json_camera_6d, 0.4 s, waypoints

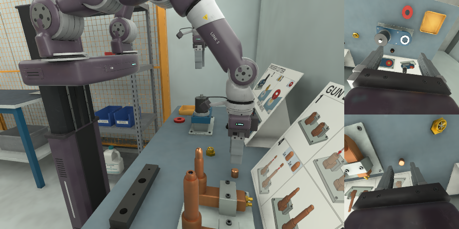R 174 109 525, 3 95 32, 26 -32 91, 45. L 127 -224 863, 6 95 31, 25 -32 91, 94. Base. Camera 350, -5 -95 -32
{"right": {"position": [0.174, 0.109, 0.525], "rotation": [-0.964, -0.054, 0.259, 0.263, -0.318, 0.911], "gripper": 0.045}, "left": {"position": [0.127, -0.224, 0.863], "rotation": [-0.966, -0.027, 0.257, 0.252, -0.317, 0.914], "gripper": 0.094}, "base": [0.000, 0.000, 0.000]}

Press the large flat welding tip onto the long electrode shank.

{"right": {"position": [0.176, 0.132, 0.533], "rotation": [-0.965, -0.045, 0.257, 0.258, -0.321, 0.911], "gripper": 0.045}, "left": {"position": [0.126, -0.224, 0.863], "rotation": [-0.966, -0.028, 0.256, 0.252, -0.318, 0.914], "gripper": 0.094}, "base": [0.000, 0.000, 0.000]}
